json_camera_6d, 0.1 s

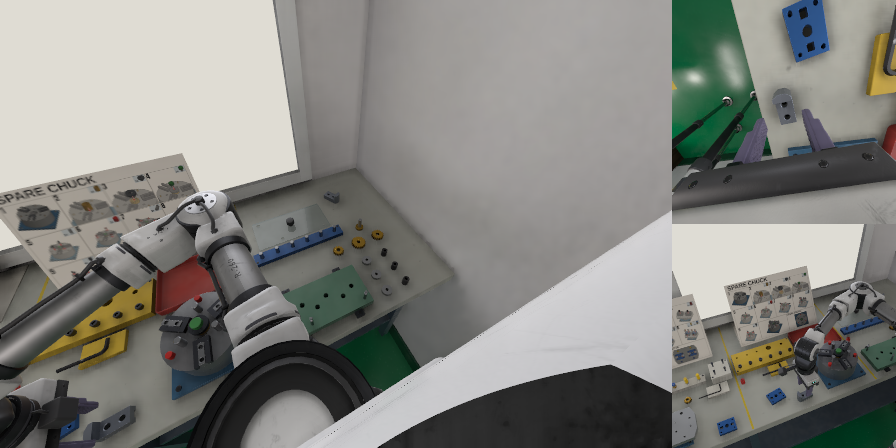R -447 361 399, 0 66 75, -51 -65 57, 50. Base. Head -26 49. Camera 1463, 0 -66 -75
{"arm": {"position": [-0.447, 0.361, 0.399], "rotation": [-0.861, 0.386, -0.332, -0.509, -0.646, 0.569], "gripper": 0.050}, "base": [0.000, 0.000, 0.000], "head": [-0.450, 0.849]}

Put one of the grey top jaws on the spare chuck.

{"arm": {"position": [-0.444, 0.364, 0.405], "rotation": [-0.861, 0.378, -0.341, -0.509, -0.644, 0.571], "gripper": 0.046}, "base": [0.000, 0.000, -0.001], "head": [-0.450, 0.849]}
